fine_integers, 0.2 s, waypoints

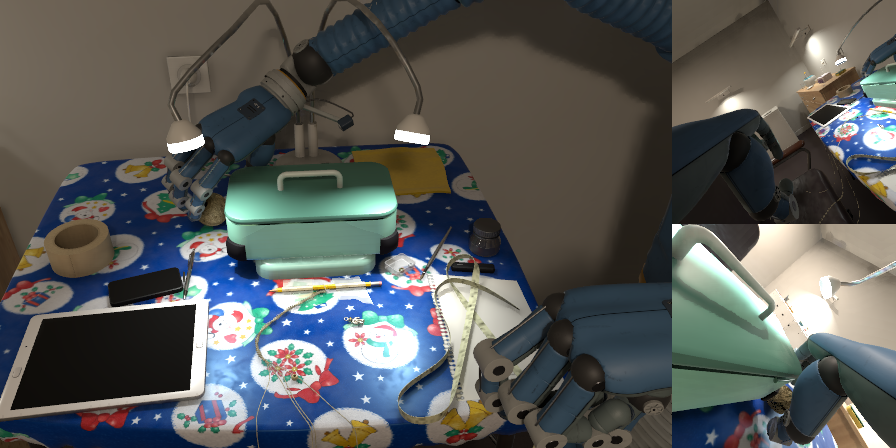R 981 -240 46, 45 -3 -89, 63 71 30, 84, tips 26 20 198, 37 130 200, 7 130 200, -22 131 194. L 624 398 175, 38 -3 -93, -92 8 -38, 26, tips 29 -39 176, 31 -111 178, 11 -70 120, -18 -64 106. Camera 842 759 674, -7 -82 -57, -100 9 -1
98127,-24035,4624,10269,24889,2097,8380,2626,1999,19785,3720,12960,19960,685,12979,19956,-2174,13066,19358,62366,39751,17522,-19261,21025,-4155,2561,2946,-3879,17632,3076,-11093,17792,1103,-6966,11956,-1820,-6448,10625

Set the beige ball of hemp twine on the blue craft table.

98145,-24042,4635,10273,24878,2102,7404,2626,2445,19785,3720,12514,19960,686,12539,19956,-2174,12535,19358,62367,39741,17522,-19259,21029,-4153,2541,2952,-3886,17631,3064,-11074,17776,1103,-6918,11928,-1819,-6481,10625
